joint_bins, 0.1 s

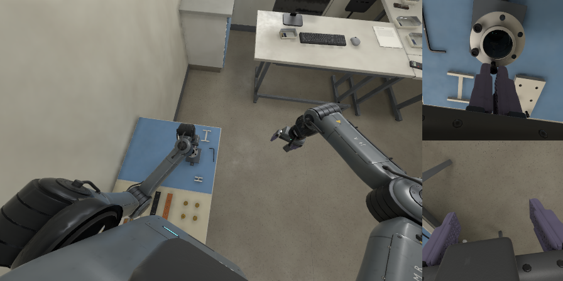R joints 84 21 -111 62 -67 6 134, 587 -195 232, 0 0 -100, 0 -100 0, 94. L joints -7 4 -9 103 32 -96 -3, 379 245 121, 0 0 -100, -33 94 0, 9. Torso joints 648. Base. Camera 207 25 933, 29 16 -94, 47 -88 0

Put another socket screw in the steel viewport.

128 128 128 128 128 128 128 255 128 127 129 126 128 130 127 0 128 128 128 128
